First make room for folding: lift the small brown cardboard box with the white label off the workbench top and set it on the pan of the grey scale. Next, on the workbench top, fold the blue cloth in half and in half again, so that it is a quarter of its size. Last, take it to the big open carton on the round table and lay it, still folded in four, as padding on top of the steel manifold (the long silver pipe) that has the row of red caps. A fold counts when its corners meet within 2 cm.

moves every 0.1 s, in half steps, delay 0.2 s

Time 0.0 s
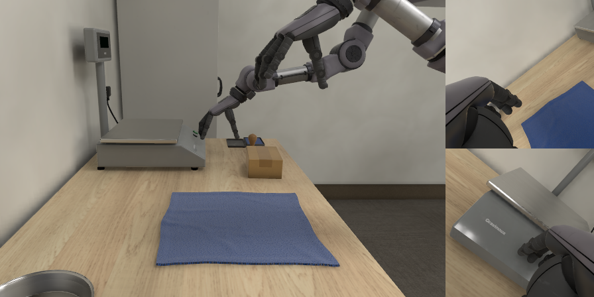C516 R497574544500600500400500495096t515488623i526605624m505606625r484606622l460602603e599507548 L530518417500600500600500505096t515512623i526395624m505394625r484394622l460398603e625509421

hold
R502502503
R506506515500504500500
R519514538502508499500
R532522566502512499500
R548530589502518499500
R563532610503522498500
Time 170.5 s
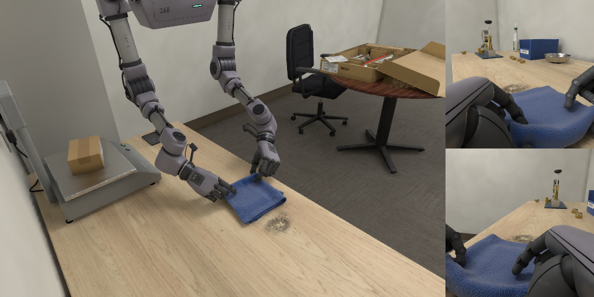C531 R497657443562576520555476420020t515522624i523571625m505544574r489540566l473538559e421590516 L521657460452577457457523588007t515467622i522434624m505457572r489460563l473462558e498589563

R452452508502502504500 L514448549504498500500t500508501i500495501m500500502r500500501l500500501
R433434515504506508500 L525432573510494502500t500512501i501493501m500500504r500500504l500500503
R427434517509510512500 L533432577514490501500t500511501m500500505r500500504
R428432513511514516500 L543432574518488501500l500500502
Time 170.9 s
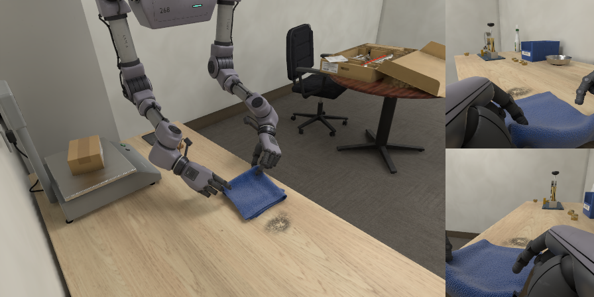C531 R491651444561577520554478419024t515519624i523574625m505544574r489540566l473538559e417590520 L523650466453578458457521588013t515472623i522431625m505457571r489460563l473462557e495589568

R425432513513516517500 L545434574522488503500m500500501
R425434515515516519500 L545436574522486503500
R427436515515516519500 L547436574522486503500
R425434515513516519500 L547434574522486503500
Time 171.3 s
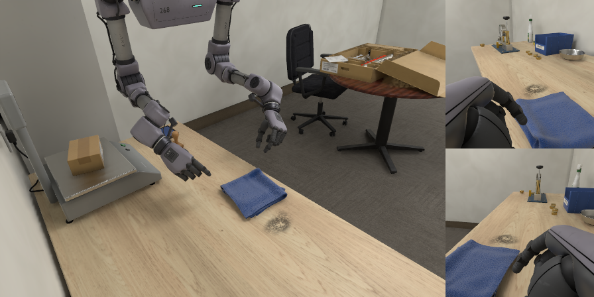C531 R476637448554581521548490413025t515519624i523574625m505544574r489540566l473538559e408589532 L532637481455582465449509586024t515481624i523427625m505457574r489460566l473462559e492587581

R427436515513514519500 L547436574522486501500
R446452510511510516500 L534454553518490501500
R476480503 L515480523
R496496498
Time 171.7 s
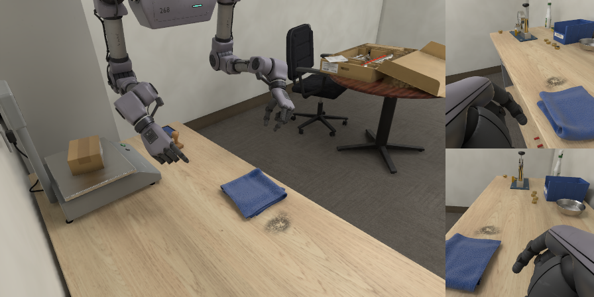C531 R460624451546586523538504408025t515519624i523574625m505544574r489540566l473538559e399586537 L541624497458586472440496580024t515481624i523427625m505457574r489460566l473462559e496586592

L500500500
L500502500
R523510487504498500500 L501510474500502502500
R555524468506496500500 L497524438502502508500
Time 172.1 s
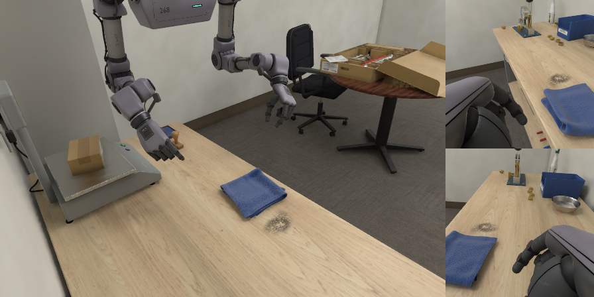C531 R459623451544586524537506407025t515519624i523574625m505544574r489540566l473538559e397586537 L542623498457587474440494580024t515481624i523427625m505457574r489460566l473462559e499586594

R580530451508496500500 L498532410502502510500
R586534448510496500500 L496534404502504510500
R584534452510494500500 L496534406502504510500
R584534452510494500500 L496534406505502512500
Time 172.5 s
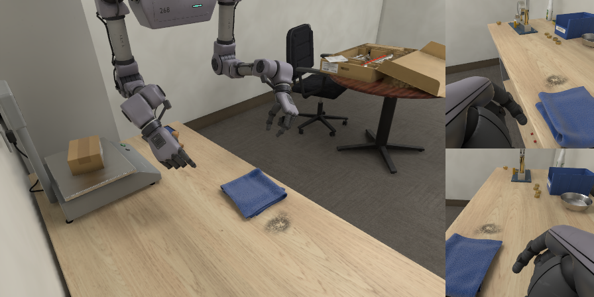C531 R470627444544585529539511409025t515519624i523574625m505544574r489540566l473538559e408589530 L541628485452585476441490580024t515481624i523427625m505457574r489460566l473462559e499589583

R584532450510496500500 L496534408505502512500
R584534450510496500500 L496534408502502510500
R582532452508496498500 L496534408502502510500
R582534452508496498500 L494534406502504510500
